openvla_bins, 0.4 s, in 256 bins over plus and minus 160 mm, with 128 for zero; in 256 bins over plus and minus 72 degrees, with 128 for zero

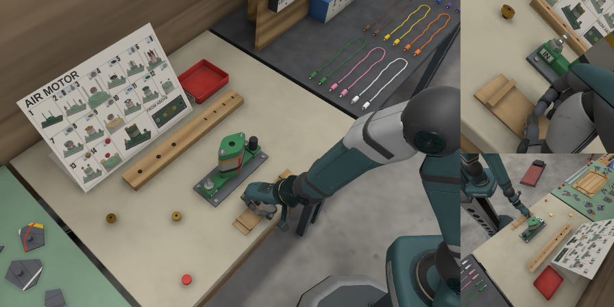R 71 155 1060, -3 60 80, -80 -49 35, 7, tips 17 27 107, 19 56 108, 7 43 74. Base. Camera 964, 0 -58 -82

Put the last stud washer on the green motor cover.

128 127 126 128 128 128 0 128 132 127 128 128 127 128 128 125 128 128 128
